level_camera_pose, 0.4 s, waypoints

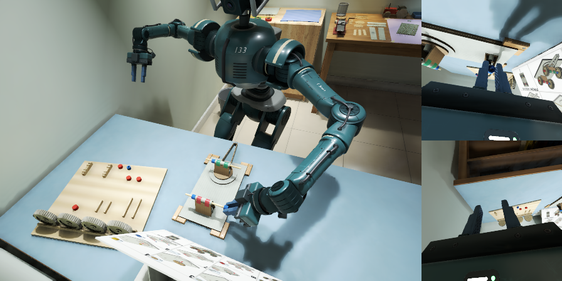R -399 549 1032, -17 80 -57, 96 1 -28, 39. L 1 643 371, -64 71 29, -41 1 -91, 14. Base. Camera 712, -6 69 72, 100 9 0
R400637508483580443596501472039 L500661343436571529459501409014 B500500500

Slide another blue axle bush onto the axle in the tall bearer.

R400637508483580442596501472039 L498661344436571529459501409008
